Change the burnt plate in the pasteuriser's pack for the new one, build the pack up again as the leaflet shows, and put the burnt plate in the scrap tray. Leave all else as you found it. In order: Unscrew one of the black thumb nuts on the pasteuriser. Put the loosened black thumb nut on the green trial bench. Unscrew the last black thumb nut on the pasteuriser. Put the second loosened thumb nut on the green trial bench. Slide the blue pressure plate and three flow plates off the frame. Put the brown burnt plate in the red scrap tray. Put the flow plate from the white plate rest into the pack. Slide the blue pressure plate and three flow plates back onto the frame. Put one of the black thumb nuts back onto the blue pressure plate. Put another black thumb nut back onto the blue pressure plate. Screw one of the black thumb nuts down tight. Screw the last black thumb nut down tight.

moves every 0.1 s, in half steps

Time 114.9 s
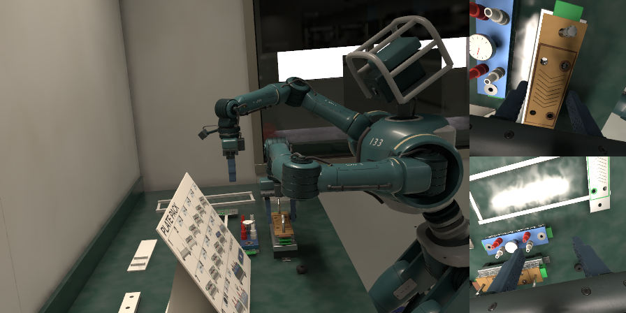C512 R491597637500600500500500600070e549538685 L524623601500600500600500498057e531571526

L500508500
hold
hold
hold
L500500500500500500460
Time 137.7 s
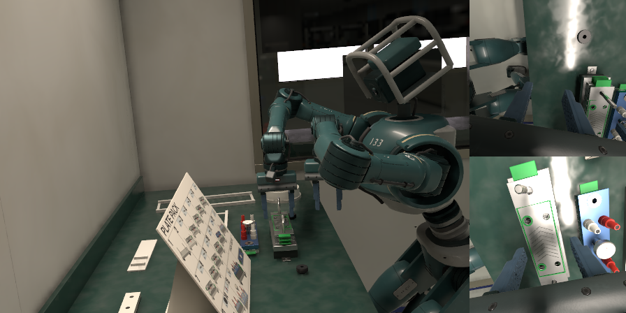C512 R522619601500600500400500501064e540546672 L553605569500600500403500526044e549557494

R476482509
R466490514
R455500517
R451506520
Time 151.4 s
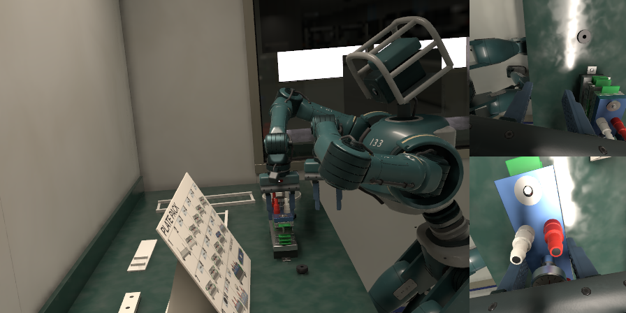C512 R524620600500600499400500500052e540545671 L553605569500600500403500526044e549557494

R502508501
hold
hold
R500500500
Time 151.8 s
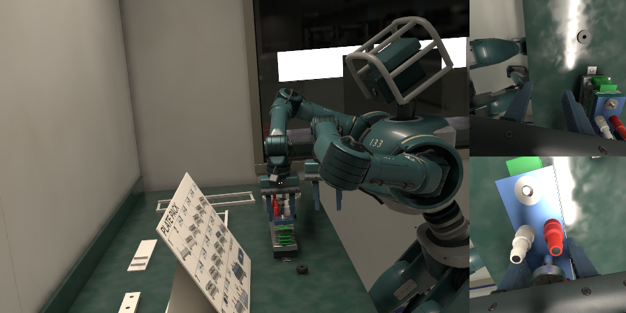C512 R524621600500600501400500501052e540546670 L553605569500600500403500526044e549557494

R500498500498500499500
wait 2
R500500500
R500502500
hold
R501502498
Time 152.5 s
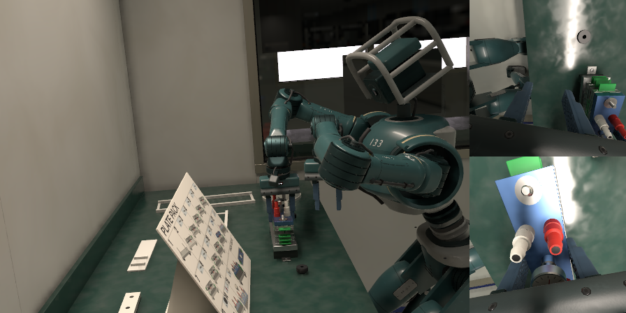C512 R524622600500600501400500501052e540546670 L553605569500600500403500526044e549557494

R501504498
R501504498
R500504500
hold
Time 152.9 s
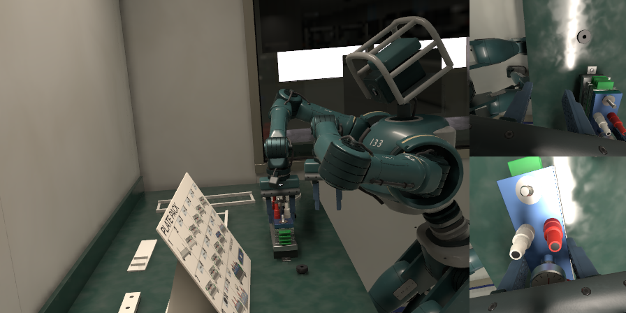C512 R524623600500600501400500501052e540546670 L553605569500600500403500526044e549557494

R502502501
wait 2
R503504499497500501514
R503504499497500501512
hold
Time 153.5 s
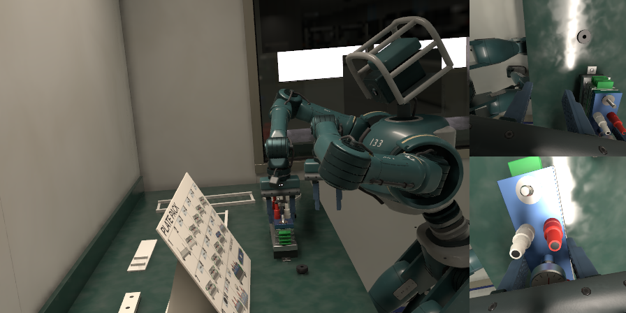C512 R524623600499600501400499501052e540546670 L553605569500600500403500526044e549557494

hold
hold
hold
R500502500498500499500
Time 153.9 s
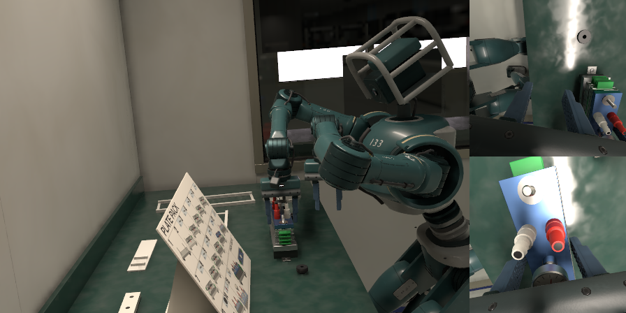C512 R525623600500600500400500501064e540546670 L553605569500600500403500526044e549557494

hold
hold
hold
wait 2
R498476499
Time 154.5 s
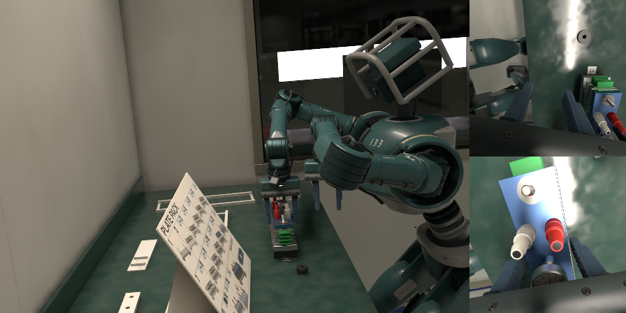C512 R525623600500600500400500501064e540547670 L553605569500600500403500526044e549557494

R499452497
R500438500e515468505
R501436504
R502432507
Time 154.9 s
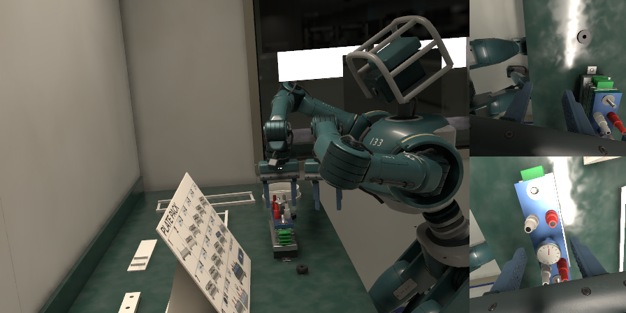C512 R525609600500600500400500501064e543541671 L553605569500600500403500526044e549557494

R503436511500498500480
R502458520500484500500
R502486526500470500500
R502500528500464500500
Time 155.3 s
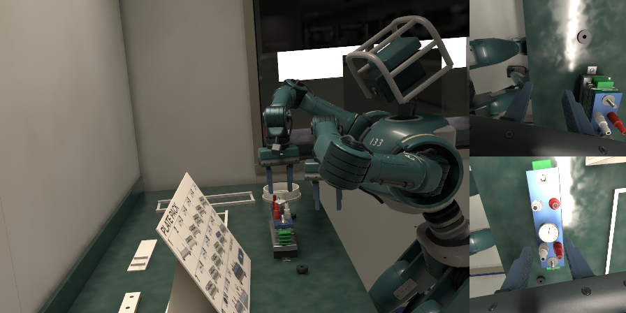C512 R525602605500600500401500486044e545539676 L553605569500600500403500526044e549557494

R503504528500464500500
R505504529501464498500
R503502528500466500500
R503502528500466500500e508506526
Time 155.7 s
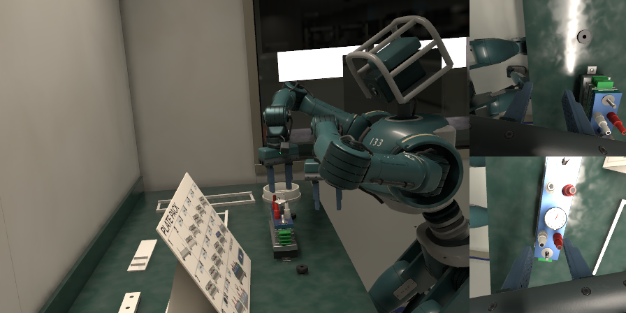C512 R526602611500600499409499459044e546542683 L553605569500600500403500526044e549557494

R505502531500464500500
R505502531502464501500
R505500531502466501500
R507500532500464500500
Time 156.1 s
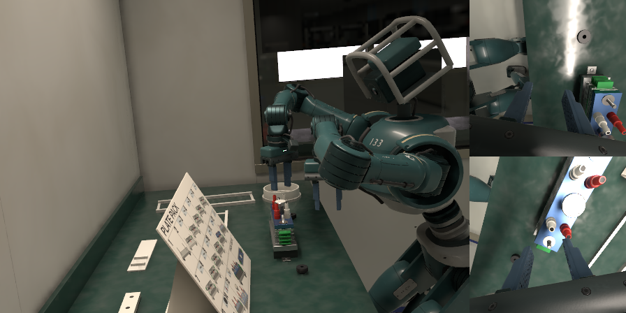C512 R527602618499600500423499436044e548544689 L553605569500600500403500526044e549557494

R507502530500464500500
R505502529501464498500
R506502527501466498500 L499502497
R505502529500466500500 L487508487
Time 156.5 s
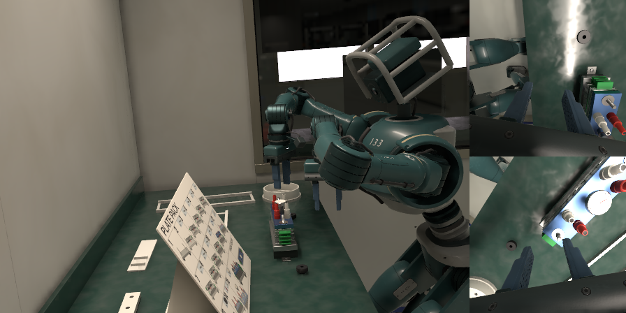C512 R528603625500600500443500418044e550547696 L552605569500600500403500526044e549557494

R505500529500464500500e515506526 L476516477
R503500528500464500500 L470520476500498500500
R503502530500466500500 L471520478
R503510528500466500500 L470520476500498500500
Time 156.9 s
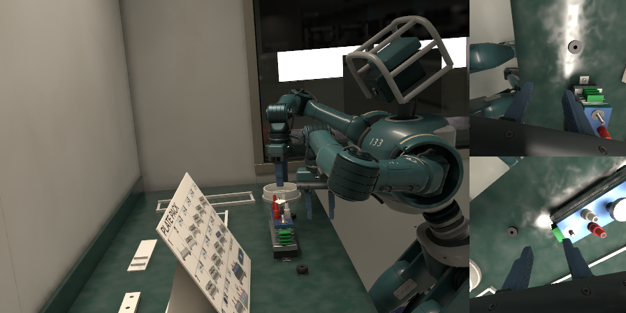C512 R529603631500600499468499405044e553550702 L546609563500600500403500525044e552561489

R507516525502464501500 L470522476
R507516523502464501500 L471522474499498502500
R509516524500466500500 L470522476
R509516524500466500500 L470520476500498500500
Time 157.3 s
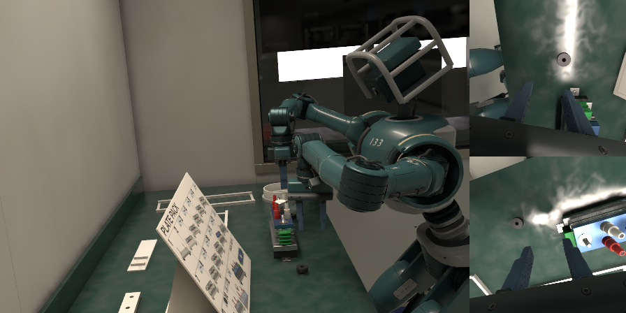C512 R531607637500600500495500400044e556554707 L539614558500600500403500524044e555566485

R509516524501466498500 L471518478
R508518526501466498500 L476524482500498500500
R507520525500466500500e519512521 L483532488
R507520523500466500500 L488538492
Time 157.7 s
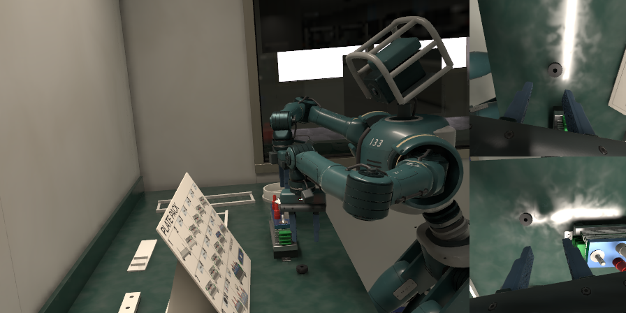C512 R532611642500600500521500402044e559558712 L535620554500600500403500523044e557570482

R507518523500466500500 L490538493
R507518523500466500500 L490538493
R509520524500464500500 L490538493e501510496
R510518522500466500500e519514519 L489536494
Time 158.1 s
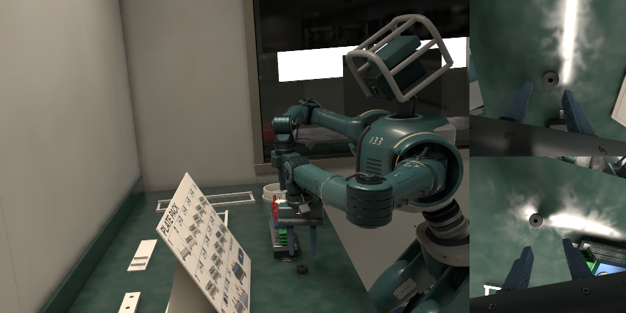C512 R534615647500600499547499411044e563561716 L532628553500600500403500523044e557573482

R510520522500466500500 L489534494e500510500
R508532521502466501500 L492522498
R505542516502468501500
R506552513500468500500
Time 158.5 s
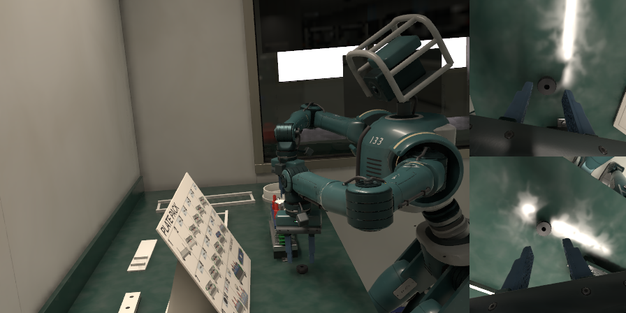C512 R536623651500600500567500426044e566565720 L531633552500600500403500523044e557575482

R505550512500468500500
R506550513500470500500 L500498500
R506546513500472500500
R504526508500482500500
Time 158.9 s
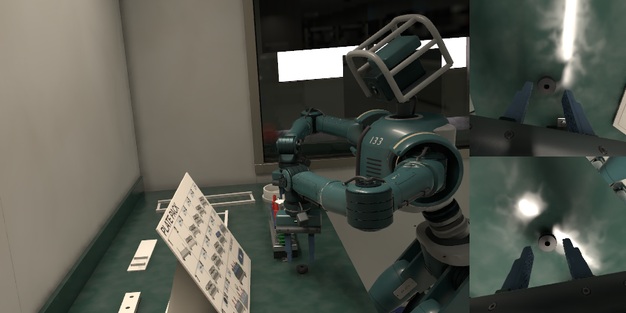C512 R537633654500600500582500443044e568571722 L531632552500600500403500523044e557575482

R501508503
hold
hold
R498514499 L503518497
R499528497 L506534494
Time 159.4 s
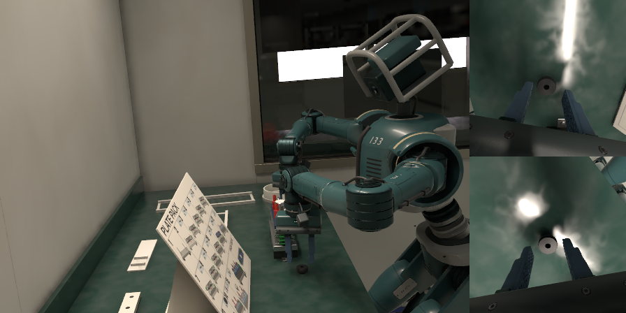C512 R537635654500600500583500444044e568572722 L531634552500600500403500523044e557575481

R499526497 L505530497
R498518499 L502518501
hold
L500502500
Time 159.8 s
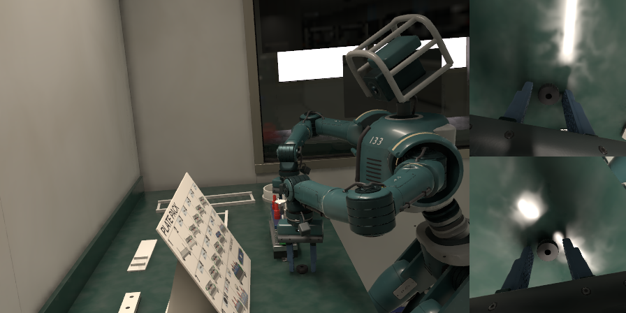C512 R537639654500600500582500443044e567573721 L532638552500600500403500523044e558577481

R500500500500500500460 L500500500500500500460
R500500500500500500460 L500500500500500500460
R500500500500500500461 L500500500500500500460
L500500500500500500467
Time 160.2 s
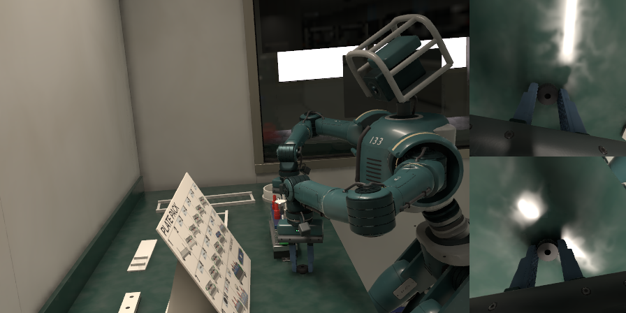C512 R537639654500600500582500443029e567573721 L532638552500600500403500523029e558577481

hold
hold
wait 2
R500480500 L500480500
R498460499 L499460502
